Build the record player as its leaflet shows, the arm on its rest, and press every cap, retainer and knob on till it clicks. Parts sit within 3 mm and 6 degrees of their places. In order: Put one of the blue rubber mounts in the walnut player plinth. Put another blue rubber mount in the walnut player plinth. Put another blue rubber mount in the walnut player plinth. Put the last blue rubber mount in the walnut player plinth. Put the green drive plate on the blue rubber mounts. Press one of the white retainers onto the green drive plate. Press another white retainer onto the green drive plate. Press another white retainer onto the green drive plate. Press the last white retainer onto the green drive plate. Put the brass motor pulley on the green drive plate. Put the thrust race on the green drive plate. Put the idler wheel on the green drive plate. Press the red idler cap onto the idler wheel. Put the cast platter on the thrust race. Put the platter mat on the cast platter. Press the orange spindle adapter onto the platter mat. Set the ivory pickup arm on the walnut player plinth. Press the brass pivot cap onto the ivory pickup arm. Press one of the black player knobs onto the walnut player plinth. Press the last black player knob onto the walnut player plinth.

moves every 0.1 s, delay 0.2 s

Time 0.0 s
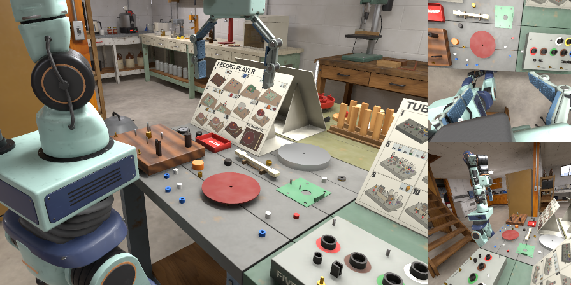C524 R508531399500600500583500444138e422440396

hold
B499498498
B497494493
B494488486
B491482479
B489476473
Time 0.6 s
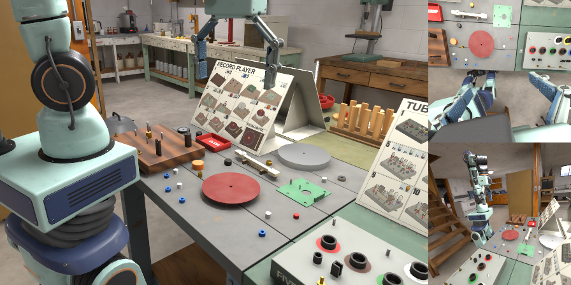C524 R509531397500600500582500443138e423440395

B486472468
B484469464
B483467462
B483466461
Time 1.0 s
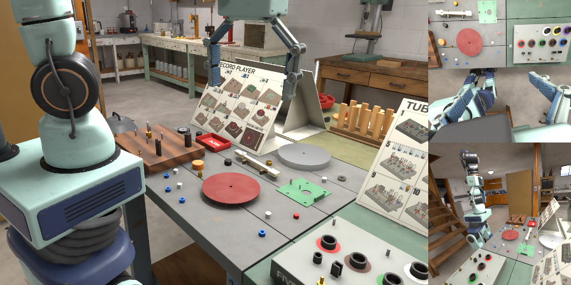C524 R515531379500600500577500436138e429440385

B483466461
B484468463
B485470465
B486473468
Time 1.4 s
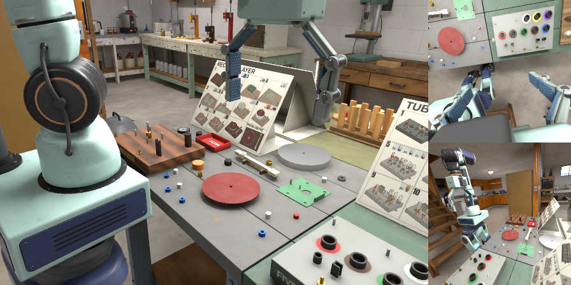C524 R520531353500600500569500428138e435440370

B489477474
B492482480
B495488486
B497495493
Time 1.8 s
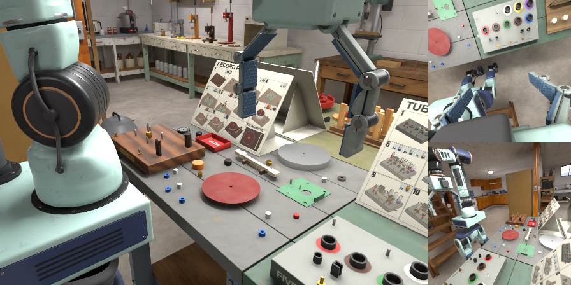C524 R522531335500600500563500422138e439440357

hold
hold
hold
hold
